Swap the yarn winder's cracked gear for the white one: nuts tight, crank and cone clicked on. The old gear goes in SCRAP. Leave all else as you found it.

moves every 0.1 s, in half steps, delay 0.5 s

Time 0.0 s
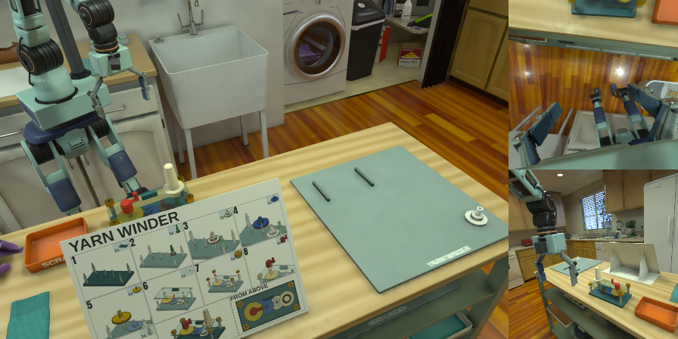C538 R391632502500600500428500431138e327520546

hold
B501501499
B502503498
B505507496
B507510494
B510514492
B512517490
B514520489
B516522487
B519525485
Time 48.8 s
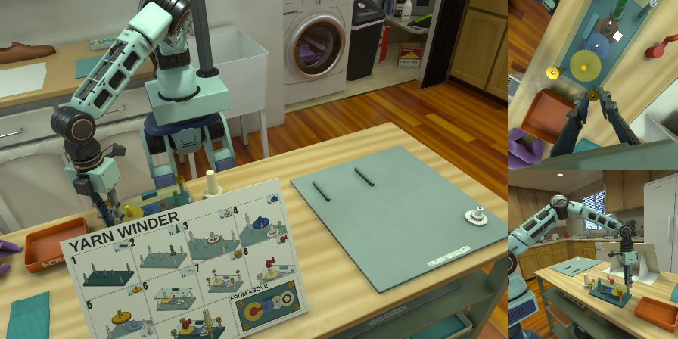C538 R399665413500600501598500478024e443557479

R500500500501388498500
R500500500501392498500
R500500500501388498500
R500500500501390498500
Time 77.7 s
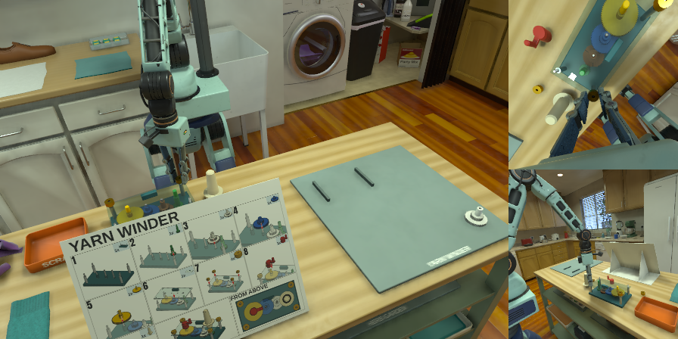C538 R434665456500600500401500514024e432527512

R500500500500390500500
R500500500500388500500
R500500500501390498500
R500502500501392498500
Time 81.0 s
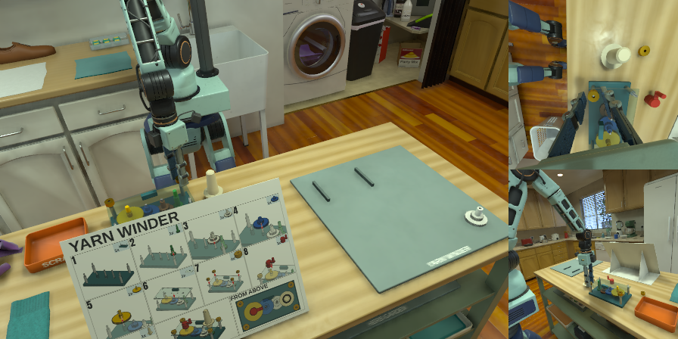C538 R434665456500600500559500419035e415528510

R500500500502610501500
R500500500500610500500
R500500500500610500500
R500500500500610500500
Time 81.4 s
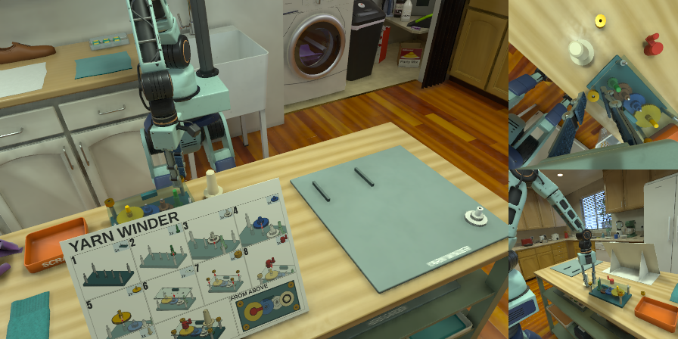C538 R434665456500600500479500402035e420527511

R500500500500610500500
R502500501500612500500
R500500500500608500500
R500500500500608500500
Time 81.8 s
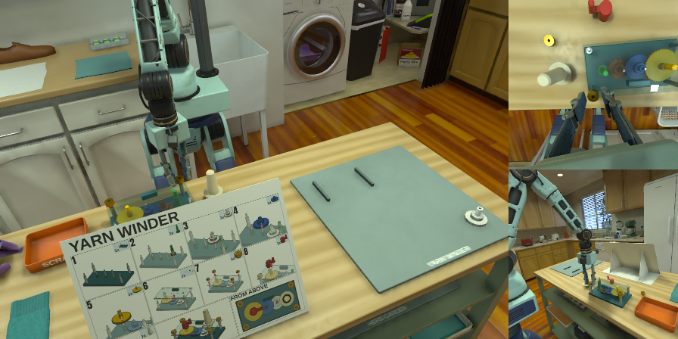C538 R434665456501600500413501450035e426527511

R500502500500610500500
R500502500502610501500
R500500500502610501500
R500498500499612502500
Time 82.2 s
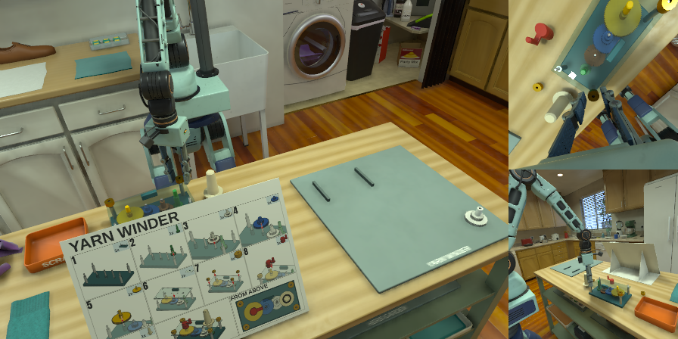C538 R435665456501600500405501531035e431527512

R500500500499608502500
R499502502500610500500
R498502499500608500500
R500500500500612500500
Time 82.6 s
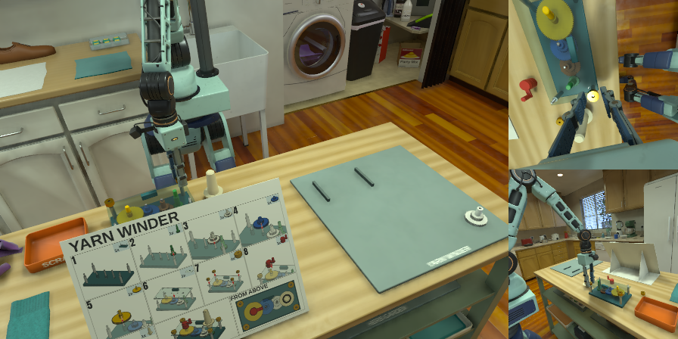C538 R434665456500600500459500591035e436527512

R500500500500612500500e526506504
R500500500499608502500
R500500500499608502500
R502500501500602500500
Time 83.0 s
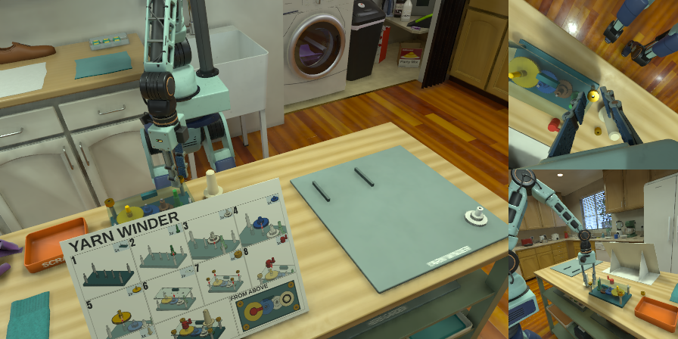C538 R434665456500600500540500592035e442528513

R500500500500562500500
R498500499500524500500
hold
hold
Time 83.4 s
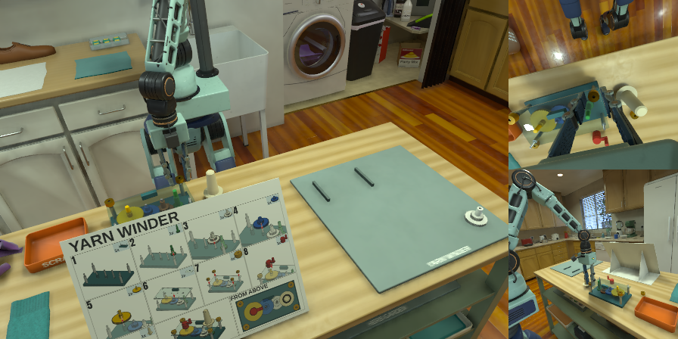C538 R434665456500600500595500531035e449530514

R500500500500498500481
hold
hold
hold
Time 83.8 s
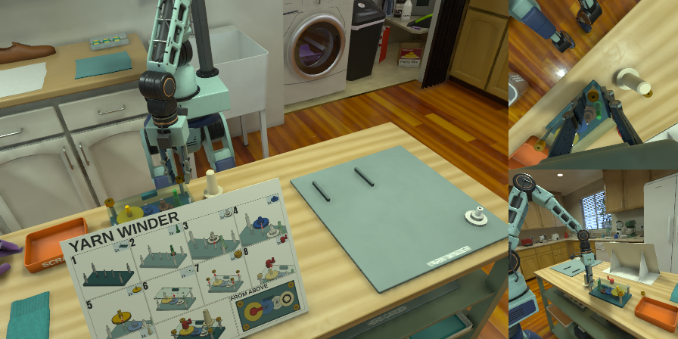C538 R434665456500600500600500492035e454531514

hold
hold
R500500500500492500500
R500500500500454500490
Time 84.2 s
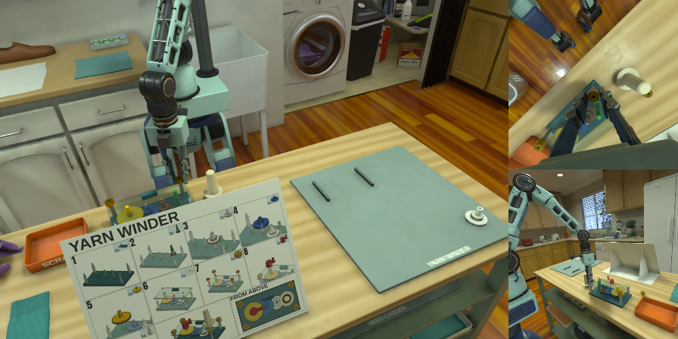C538 R434665456500600500600500493025e454531514

R500500500500412500500
R500500500500394500500
R500500500500388500500
R500500500500390500500
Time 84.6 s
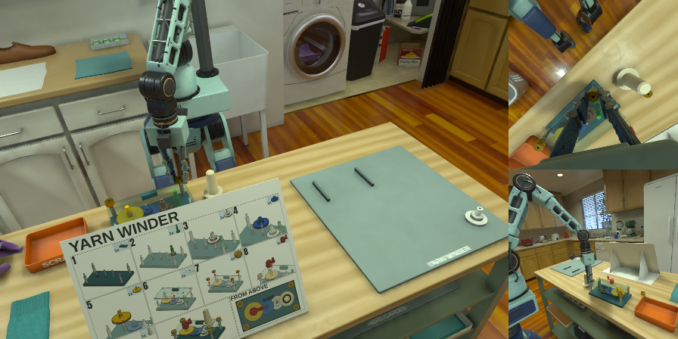C538 R434665456500600500600500493024e454531514

R500500500500392500500
R500500500500392500500
R500500500500390500500
R500500500500388500500
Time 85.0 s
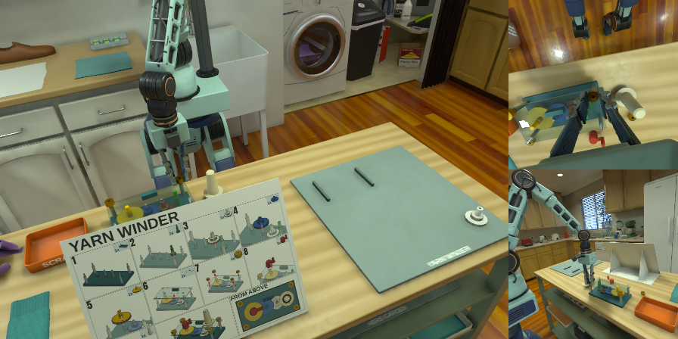C538 R434665456500600500583500555024e448530514

R500500500500390500500
R500500500500390500500
R500500500501390498500
R500500500501390498500
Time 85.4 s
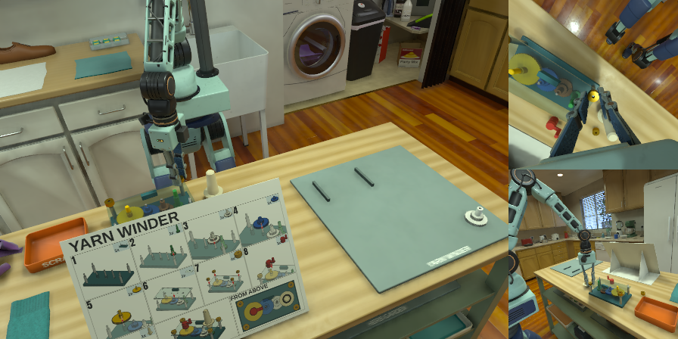C538 R434665456500600500515500599023e442528513

R500500500500392500500
R500500500500390500500
R500500500500388500500
R500500500500390500500
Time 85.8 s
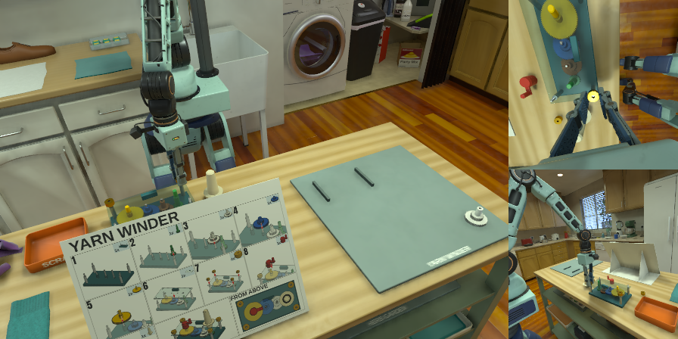C538 R434665456500600499436500577023e436527513

R501500502500390500500
R499500502500390500500
R499500502500388500500
R499500502500390500500
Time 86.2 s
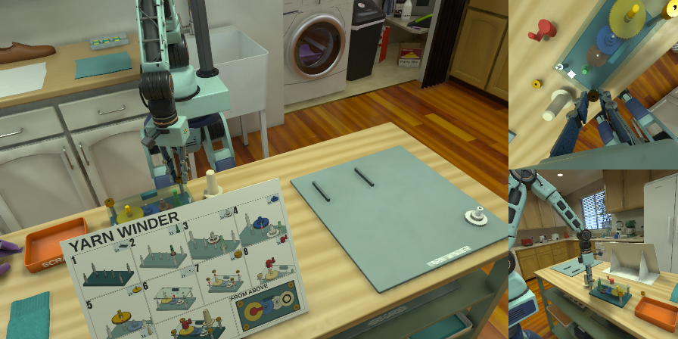C538 R434665456500600500400500505023e430527512

R499500502500390500500
R500500500500390500500
R500500500500388500500
R500500500500390500500
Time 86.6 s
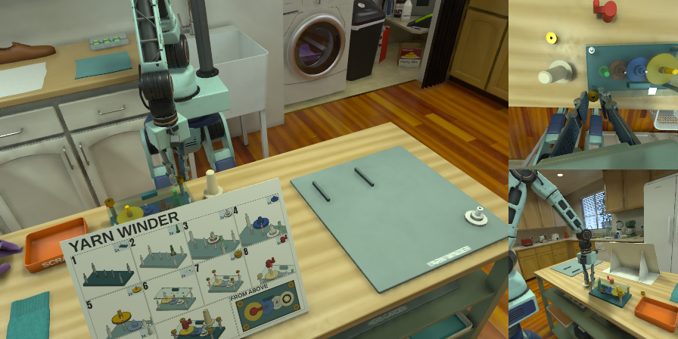C538 R434665456500600500429500429023e425527511

R500500500500392500500
R500500500500390500500
R500502500500392500500
R500502500500390500500
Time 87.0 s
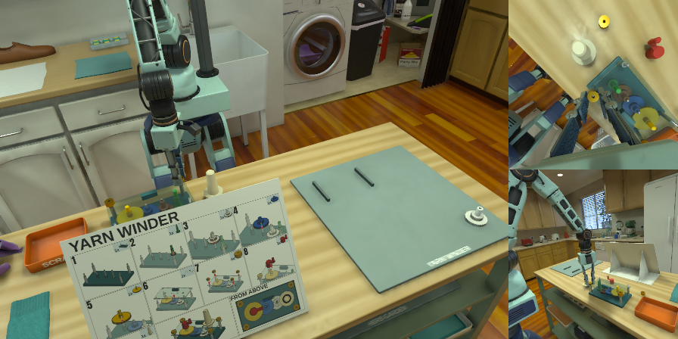C538 R434665456500600500506500400023e420527511

R500500500500392500500
R500500500500390500500
R500502500500396500500e455514490
R500500500500436500500
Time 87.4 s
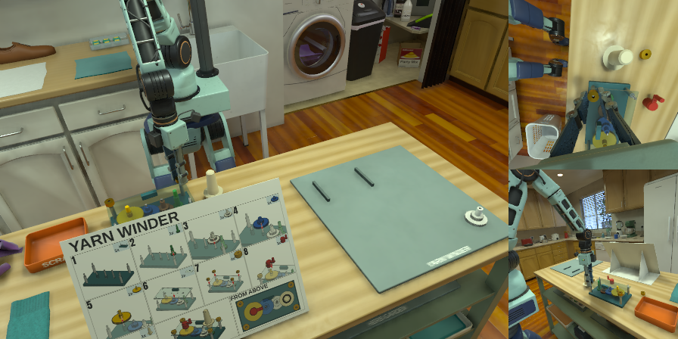C538 R434664456500600500579500438023e414528510

hold
hold
R500500500500500500500
R500500500500500500514
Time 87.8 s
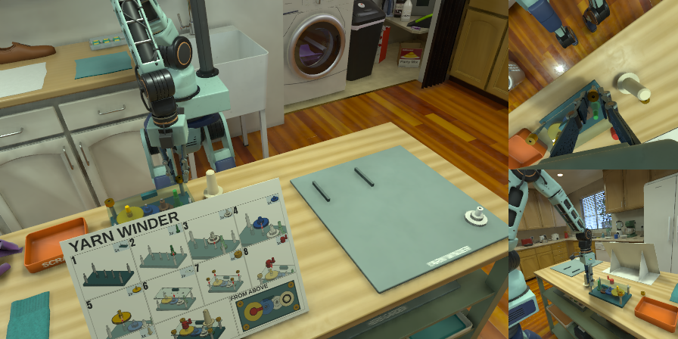C538 R434664456499600500599501515023e408529509

R500500500500500500512
hold
hold
R500500500500508500500
R500502500500546500500
